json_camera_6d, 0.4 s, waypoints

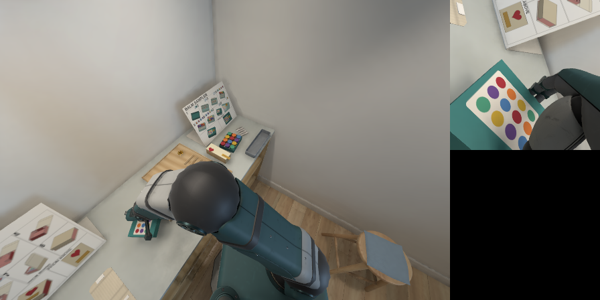R -344 293 660, 9 46 88, -100 3 8, 96, tips 15 -19 119, 21 110 121, 4 110 122. Base. Head 9 51. Camera 815, 0 -63 -78
{"arm": {"position": [-0.344, 0.293, 0.660], "rotation": [-0.008, 0.887, -0.461, -0.996, 0.033, 0.080], "gripper": 0.096, "thumb": [0.015, -0.019, 0.119], "index": [0.021, 0.110, 0.121], "middle": [0.004, 0.110, 0.122]}, "base": [0.000, 0.000, 0.000], "head": [0.159, 0.890]}

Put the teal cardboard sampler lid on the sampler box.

{"arm": {"position": [-0.357, 0.340, 0.605], "rotation": [-0.031, 0.848, -0.529, -0.999, -0.013, 0.036], "gripper": 0.096, "thumb": [0.014, -0.013, 0.120], "index": [0.021, 0.101, 0.124], "middle": [0.004, 0.104, 0.123]}, "base": [0.000, 0.000, 0.000], "head": [0.159, 0.890]}
